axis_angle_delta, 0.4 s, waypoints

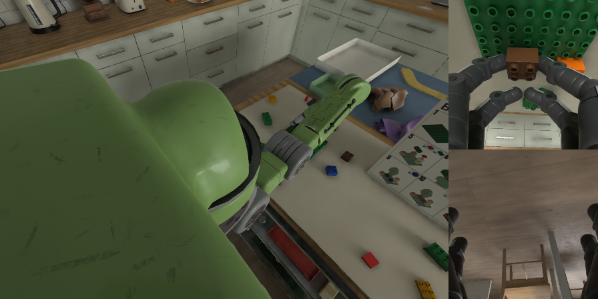R 306 -527 824, 3 -21 -98, 99 12 0, 126, tips 18 -74 147, 18 74 147, -18 74 147, -18 -74 147. L 569 495 916, -15 42 -90, -94 -34 -1, 26, tips 18 20 148, 18 -23 148, -18 -8 144, -18 9 144. Base. Head 67 52. Camera 63 69 1510, 24 57 -79, 92 -39 0

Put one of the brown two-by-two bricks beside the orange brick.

right position: 0.0 0.0 0.0; index: 0.0 0.0 0.0; middle: 0.0 0.0 0.0; ring: 0.0 0.0 0.0
left position: 0.6 -0.5 -0.1; rotation: 0.75 0.18 -0.64 1.2; gripper: 1.1; thumb: 0.0 -0.8 -0.3; index: 0.0 1.3 -0.4; middle: 0.0 -0.3 0.1; ring: 0.0 0.3 0.1
base: 0.0 0.0 0.0
head: -0.1 0.0
